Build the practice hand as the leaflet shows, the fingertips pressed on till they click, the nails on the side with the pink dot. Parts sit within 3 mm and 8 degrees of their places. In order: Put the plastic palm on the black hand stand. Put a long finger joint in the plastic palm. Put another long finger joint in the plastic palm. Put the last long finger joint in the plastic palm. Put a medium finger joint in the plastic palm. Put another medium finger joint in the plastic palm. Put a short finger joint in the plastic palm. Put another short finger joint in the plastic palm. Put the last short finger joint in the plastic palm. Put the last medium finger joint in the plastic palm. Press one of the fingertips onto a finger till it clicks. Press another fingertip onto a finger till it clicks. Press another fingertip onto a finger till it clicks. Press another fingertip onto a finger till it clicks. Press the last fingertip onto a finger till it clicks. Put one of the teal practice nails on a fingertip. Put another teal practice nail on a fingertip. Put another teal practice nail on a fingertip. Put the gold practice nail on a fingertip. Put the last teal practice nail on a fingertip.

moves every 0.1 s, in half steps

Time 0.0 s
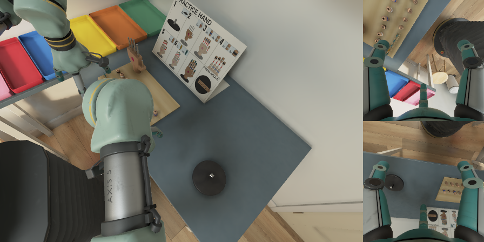C562 R480610282500600500466500594142t500418647i571541647m429541647e487557212 L433612338500600500534500406142t500582647i571459647m429459647e385575384

R498498498 L498498498
R498492498 L498492498
R498480496e500484502 L498480496e502484500
R498462496e500468502 L498462496e504466500
R498446496e500452502 L498446496e504450498
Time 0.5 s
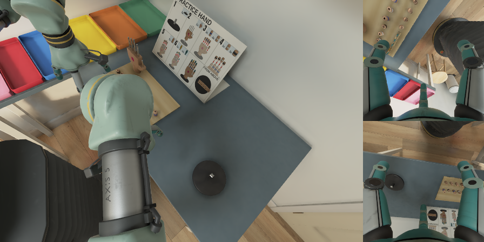C562 R480607282500600500466500594142t500418647i571541647m429541647e487554212 L433609338500600500534500406142t500582647i571459647m429459647e386572384

R498440496e498448502 L498440498e502446498
R498446498e498452502 L498446498e502452498
R498454498e500458504 L500452498e504458500
R500456498e502458504 L500454498e504456500
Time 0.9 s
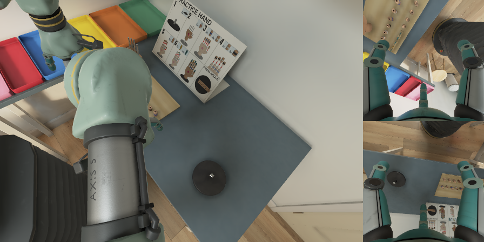C562 R480597282500600500466500594142t500418647i571541647m429541647e487545212 L433599338500600500534500406142t500582647i571459647m429459647e385563384

R500454498e502456502 L500454498e502454500
R498462496e504464502 L498462496e502460500
Re504480502
hold
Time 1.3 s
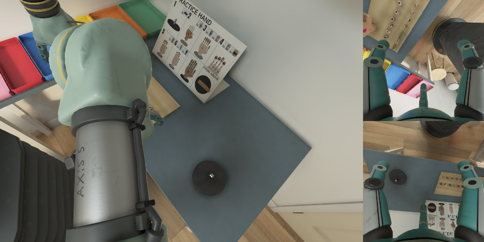C562 R480590282500600500466500594142t500418647i571541647m429541647e487538212 L433592338500600500534500406142t500582647i571459647m429459647e385555384

hold
hold
hold
R498496498
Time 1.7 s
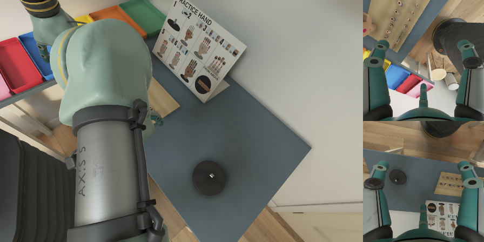C562 R480591282500600500466500594142t500418647i571541647m429541647e487538212 L433592339500600500534500406142t500582647i571459647m429459647e385555384

hold
B505496504
B512489511
B521481520
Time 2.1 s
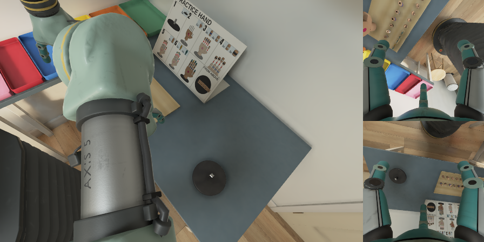C562 R482590284501600499464501593142t500418647i571541647m429541647e491538213 L434592339500600500536500407142t500582647i571459647m429459647e386555383

B530475527
B538469533
B543464538
B547461542
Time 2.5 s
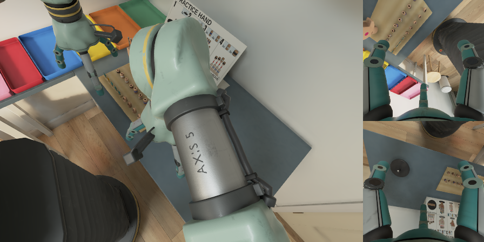C562 R500591287500600500455500589142t500418647i571541647m429541647e512538217 L446592337500600500546500411142t500582647i571459647m429459647e392555377

B550459545
B551458546
B550459545
B547461542
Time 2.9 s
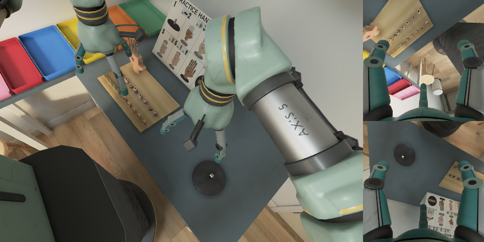C562 R519591295500600500443500582142t500418647i571541647m429541647e541538228 L459592337500600500558500418142t500582647i571459647m429459647e400555369

B543465538
B537469533
B530475527
B521481520
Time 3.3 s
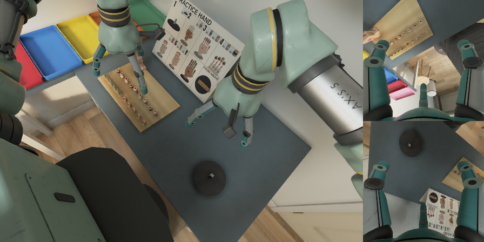C562 R533591302500600500435500576142t500418647i571541647m429541647e561537238 L469592338500600500565500424142t500582647i571459647m429459647e406555364

B513489512
hold
hold
hold
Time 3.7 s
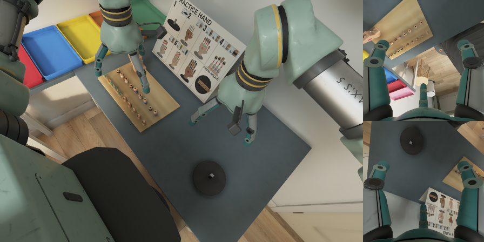C562 R533590303500600500434500575142t500418647i571541647m429541647e566537240 L469592338500600500566500425142t500582647i571459647m429459647e408555364

hold
hold
hold
hold
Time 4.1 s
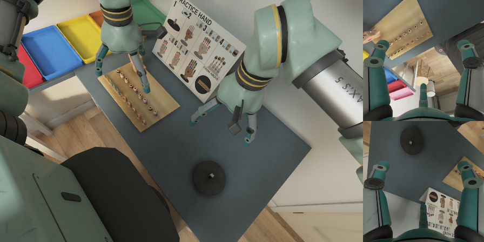C562 R534591303500600500434500575142t500418647i571541647m429541647e565538240 L470592338500600500566500425142t500582647i571459647m429459647e408555364

hold
hold
R498498496
Re490472495
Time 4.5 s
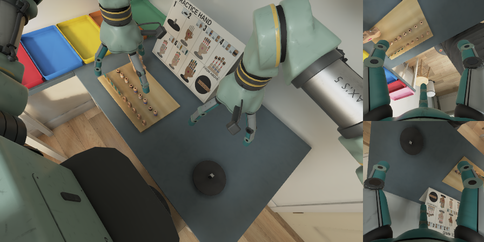C562 R533591303500600500434500575142t500418647i571541647m429541647e565538241 L469592338500600500566500425142t500582647i571459647m429459647e408555364

Re483448491
Re473432490
Re468432492
Re462432494
